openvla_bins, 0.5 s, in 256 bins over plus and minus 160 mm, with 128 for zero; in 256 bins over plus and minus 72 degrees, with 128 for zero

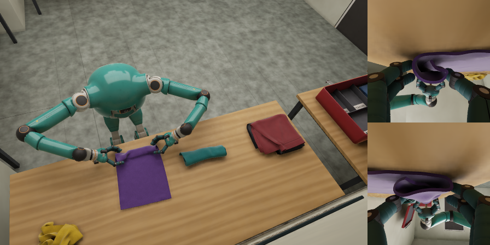R -379 201 1394, 73 14 67, -37 -75 55, 67, tips 0 -45 146, 12 40 147, -12 37 146. L -178 156 1443, -82 49 29, 26 77 -59, 46, tips 0 32 146, 12 -31 147, -12 -30 147. Base. Camera 2130, 8 -55 -83

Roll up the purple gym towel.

127 126 129 128 128 128 103 128 133 128 128 123 128 128 123 128 127 126 128 128 128 128 52 128 121 128 128 134 128 128 134 128 128 128 128
